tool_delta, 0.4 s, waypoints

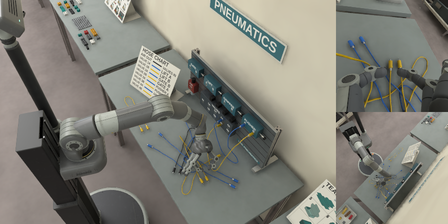R 173 1464 811, 13 69 -71, -94 -14 -31, 23, tips 0 -25 158, 30 125 156, 0 22 160, -30 122 160. Base. Camera 1515, -2 76 64, 100 2 0

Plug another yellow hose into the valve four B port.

R491498539502500499501t500500500i500500500m500500500r500505496 B500500500
